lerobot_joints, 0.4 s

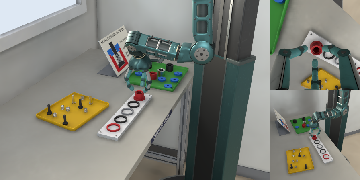R joints 51 -13 113 -41 -103 -92, 160 -211 888, 0 0 -100, 85 53 0, 49, tips 0 -33 152, 29 17 152, -28 16 152. Torso joints 811. Base. Camera 1043 892 1576, -55 -71 -45, -79 61 1
{"j1.pos": 51.1, "j2.pos": -12.6, "j3.pos": 113.4, "j4.pos": -40.9, "j5.pos": -102.7, "j6.pos": -91.6, "grip.pos": 33, "thumb_x.pos": 0.0, "thumb_y.pos": -32.8, "thumb_z.pos": 152.5, "index_x.pos": 28.6, "index_y.pos": 16.5, "index_z.pos": 152.3, "middle_x.pos": -28.2, "middle_y.pos": 16.3, "middle_z.pos": 152.2, "t1.pos": 811.0, "forward.pos": 0.0, "left.pos": 0.0, "turn_left.pos": 0.0}

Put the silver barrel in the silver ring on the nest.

{"j1.pos": 70.8, "j2.pos": -11.7, "j3.pos": 116.2, "j4.pos": -39.4, "j5.pos": -93.9, "j6.pos": -108.2, "grip.pos": 33, "thumb_x.pos": 0.0, "thumb_y.pos": -32.6, "thumb_z.pos": 152.4, "index_x.pos": 29.3, "index_y.pos": 17.0, "index_z.pos": 152.2, "middle_x.pos": -28.8, "middle_y.pos": 16.8, "middle_z.pos": 152.1, "t1.pos": 811.0, "forward.pos": 0.1, "left.pos": 0.0, "turn_left.pos": 0.0}
